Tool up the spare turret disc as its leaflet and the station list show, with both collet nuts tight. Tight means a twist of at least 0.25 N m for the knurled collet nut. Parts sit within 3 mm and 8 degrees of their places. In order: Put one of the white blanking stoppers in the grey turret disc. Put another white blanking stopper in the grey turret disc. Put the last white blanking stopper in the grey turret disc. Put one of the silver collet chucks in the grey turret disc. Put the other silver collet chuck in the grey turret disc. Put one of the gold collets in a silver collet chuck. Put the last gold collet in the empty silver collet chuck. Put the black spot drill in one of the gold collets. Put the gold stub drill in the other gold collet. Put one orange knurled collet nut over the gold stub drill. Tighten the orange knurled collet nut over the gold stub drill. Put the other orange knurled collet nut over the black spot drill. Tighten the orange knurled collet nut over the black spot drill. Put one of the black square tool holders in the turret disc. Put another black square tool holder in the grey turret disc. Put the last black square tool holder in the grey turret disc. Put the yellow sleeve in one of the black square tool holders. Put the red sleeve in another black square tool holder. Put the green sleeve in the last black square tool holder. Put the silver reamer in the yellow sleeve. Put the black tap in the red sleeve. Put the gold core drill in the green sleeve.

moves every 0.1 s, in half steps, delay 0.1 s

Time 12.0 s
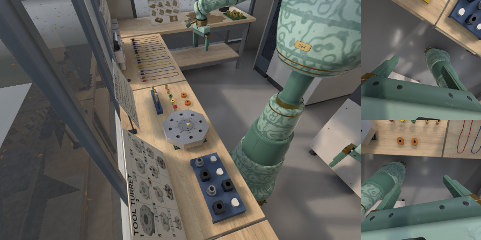C547 R529624525501600500446501584110e597554544 L622625306500600500447499585110e691562326

hold
B502496494
B508487481
B515475463
B520465448
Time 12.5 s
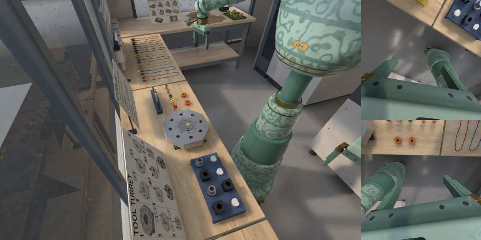C547 R530623530501600500449500586110e597554546 L614625308499600501450499587110e686562326

B522459440
B523458439
B521462445
B516470456
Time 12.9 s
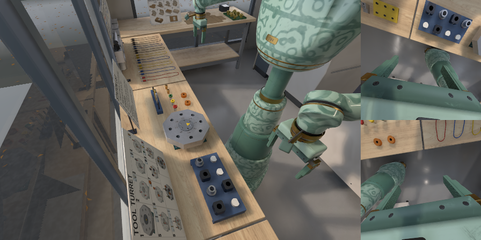C547 R530625559501600499465501594110e600554562 L574624326500600500466500594110e651562330

B510482473
hold
hold
hold
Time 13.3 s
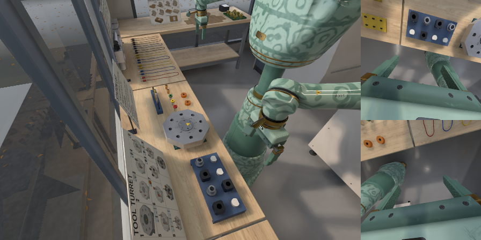C547 R533625570501600499471501596110e603554569 L561624334500600500472500596110e634562334

hold
hold
hold
L496500502
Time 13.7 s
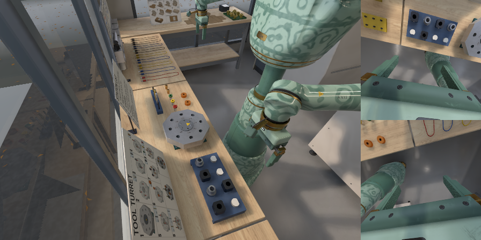C547 R533624570501600499471501596110e603554569 L562625334500600500472500596110e634562334

L486502507502502500500e486496495
L473504518504502502500e471490490
L458502527504504502500e459486487
L448502534504504502500e449480485
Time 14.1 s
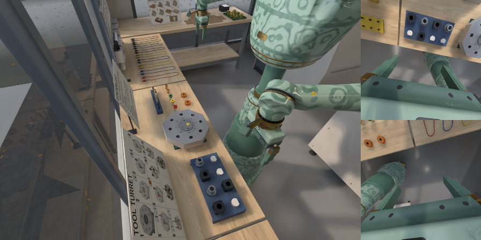C547 R533624569501600500471501596110e603554569 L558625336499600502473498596110e631561333

L448502528e443472482
L453500515e442466480
L458498505500500500500e444462480
L466496494498498500500e451460481
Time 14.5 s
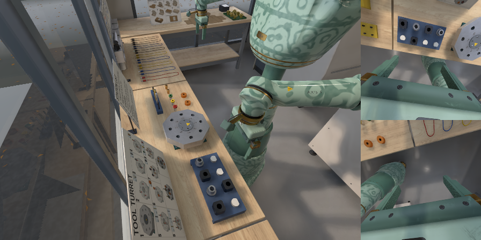C547 R533624569501600499471501596110e603554569 L547626341499600503474497597110e619556330

L471494486496496500500e461462485
L479494483496496500500e471470488
L489494487496498500500e481480493
L495496492498498500500e492490497
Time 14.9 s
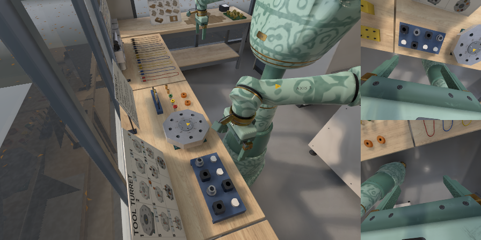C547 R533624569501600499471501596110e603554569 L541625339500600501472499596110e610548326

hold
L500500500
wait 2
R500500498
R497504490498500500500
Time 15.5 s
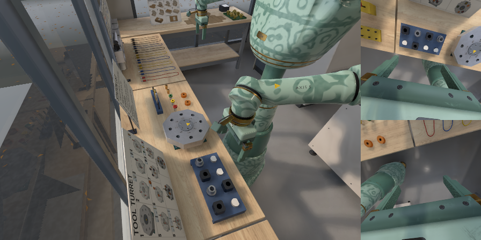C547 R533624569501600499471501596110e603554569 L541625338500600500472500596110e609547326

R488510475494500500500
R481518457492500499500
R472524440490502499500
R465528424488502499500
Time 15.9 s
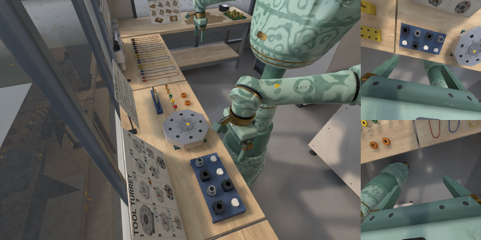C547 R530627563502600495471505596110e600555568 L541625338500600500472500596110e609547326

R458528411486500497500
R453526399484498497500e440524478
R448522391484498497500e432518477
R446518389488498497500e426516471
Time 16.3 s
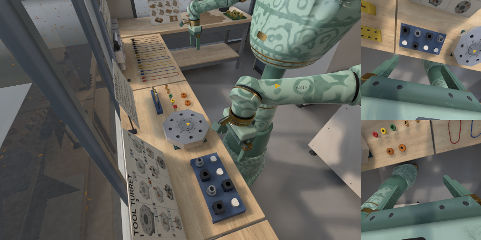C547 R521634543504599485471516594110e589561564 L541625338500600500472500596110e609547326

R444510388490496497500e420510467
R444504392494496498500e418504468
R443496402498496498500e416494468
R442490414500496500500e416486468
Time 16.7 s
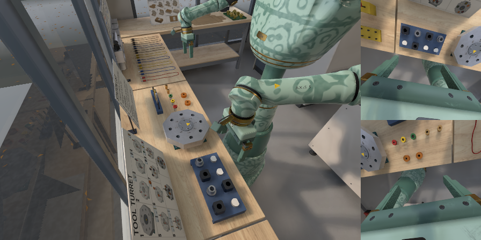C547 R509636519507598480469522593110e572563557 L541625338500600500472500596110e609547326

R443484430504496500500e418478470
R446482446508498501500e424472471
R445478462510500503500e430466475
R446476476512502505500e436462478
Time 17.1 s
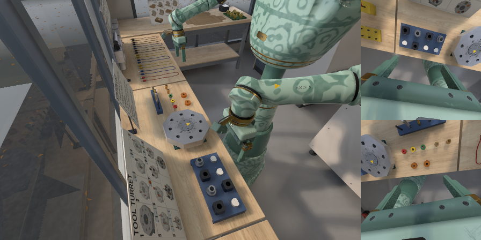C547 R497633505508598484467517593110e555559550 L541625338500600500472500596110e609547326

R449474487512502505500e445462482
R454474495513504507500e453462485
R458476503513504507500e461466487
R464478506510504505500e469470488
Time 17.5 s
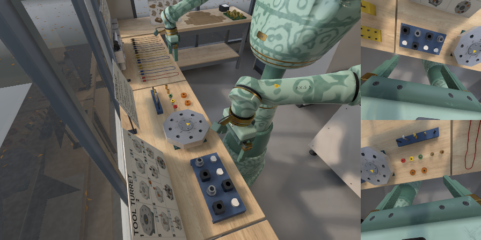C547 R486628503503600494469507595110e542551545 L541625338500600500472500596110e609547326

R472480506508504503500e477476492
R480486505506502504500e486484495
R490492505e492492499
hold
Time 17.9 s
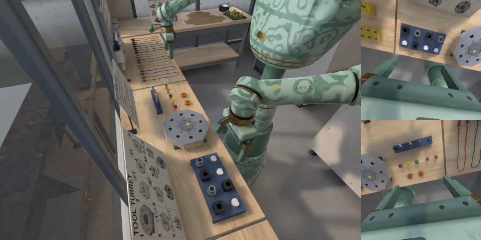C547 R480625504500600500471500596110e537546543 L541625338500600500472500596110e609547326

hold
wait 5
Re500504504 Le500502498
hold
R500498500e498508506 L502498500e502508494
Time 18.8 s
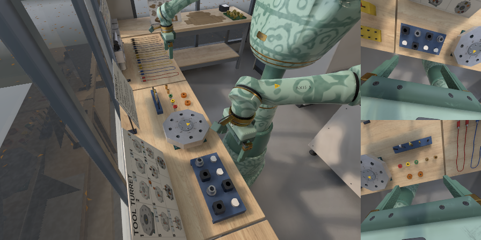C547 R480624504500600500471500596110e537546543 L541625338500600500472500596110e609547326

Re499510508 Le502510494
Re499514510 Le502514494
Re499514510 L500496500e502514494
R502498500e499516510 Le501516492
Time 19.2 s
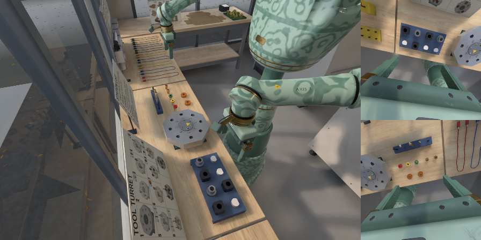C547 R480624504500600500471500596110e537548545 L541625338500600500472500596110e610549325

Re499516510 Le501516492
Re499518510 Le501518492
Re499520510 Le501520492
Re497522510 Le499522492
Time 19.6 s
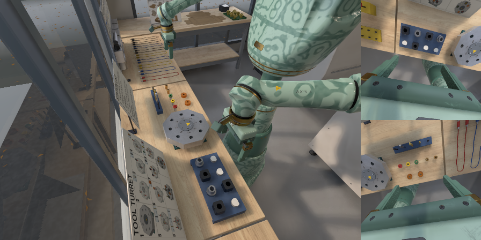C547 R480624504500600500471500596110e536552547 L541625338500600500472500596110e610553323

Re497522510 Le499522490
Re497524510 L500498500e499522490
Re497524510 Le499524492
Re497524508 Le499524492
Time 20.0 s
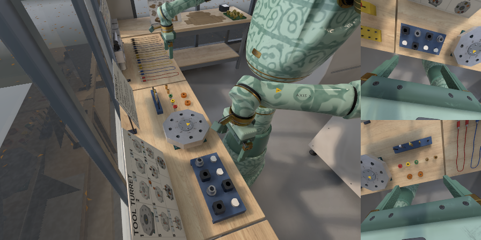C547 R480624504500600500471500596110e536557549 L541625338500600500472500596110e611557321

Re497524508 Le499524492
R502498500e497524508 Le499524492
Re497524508 Le499524492
Re496524506 Le497524492
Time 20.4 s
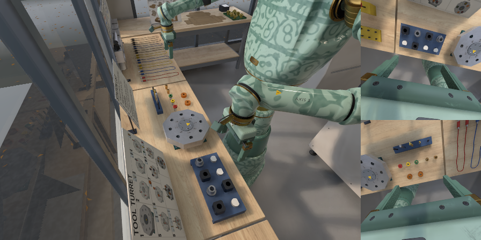C547 R480624504500600500471500596110e535562551 L541624338500600500472500596110e611563319

Re496524506 Le498526494
Re496524504 Le498524494
Re496522504 Le498522494
Re496522504 Le498522494
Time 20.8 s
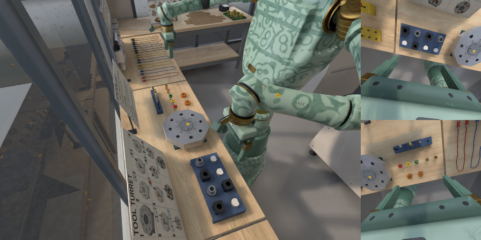C547 R480624504500600500471500596110e534567553 L541624338500600500472500596110e611568317

Re494522504 Le496522494
R502500500e494524504 L500500502e496524494
Re494524504 Le496524494
Re494524504 Le496524494
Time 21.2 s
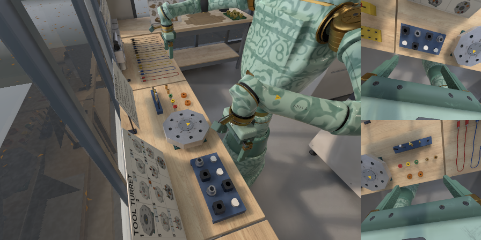C547 R480624504500600500471500596110e533572554 L541624338500600500472500596110e610572316

Re494524502 Le496524494
R500502500e494524502 Le496524494
Re494524502 Le494524494
Re494520500 Le494520496
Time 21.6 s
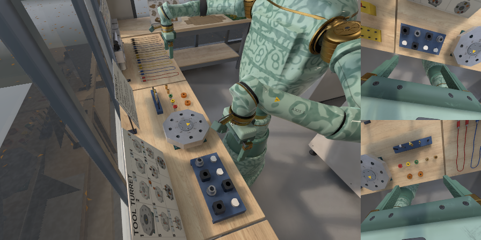C547 R480624504500600500471500596110e532577555 L541624338500600500472500596110e610578315

Re496516500 Le496516496
Re496512500 L502500500e496512498
Re496512500 Le496514498
R502500500e496510500 L500502500e496510498
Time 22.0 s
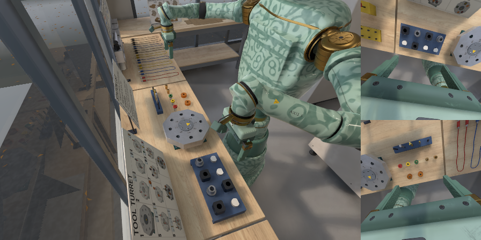C547 R480624504500600500471500596110e531581555 L541625338500600500472500596110e609581314

Re498510500 Le496508498
R502502500
Re498504500 Le498506500
hold
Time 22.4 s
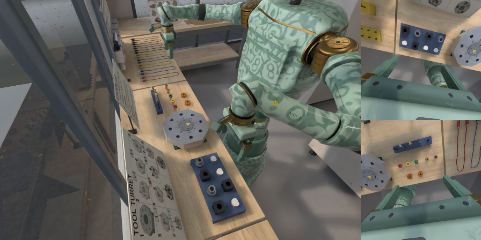C547 R480624504500600500471500596110e531582555 L541625338500600500472500596110e608583314

R500500500
hold
hold
hold
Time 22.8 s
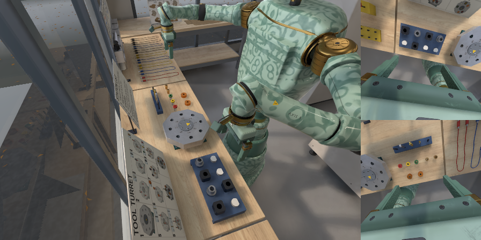C547 R480624504500600500471500596110e531583555 L541625338500600500472500596110e608583314

R502504500 L500502500
R500512500e500506502 L500512500e500504498
R500524500e498514502 L500524500e500512496
R500536500e496526504 L500536500e500524496
R500544500e496534504 L500544500e500534496
